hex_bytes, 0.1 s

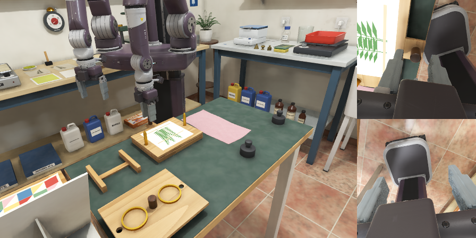R -368 330 850, 0 100 0, -96 0 29, 94. L -145 418 809, 1 100 0, -66 0 75, 40. Base. Camera 490, -3 48 88, 100 5 0

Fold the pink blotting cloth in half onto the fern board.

8008008008008008000007F97E57AB800800800924800800800
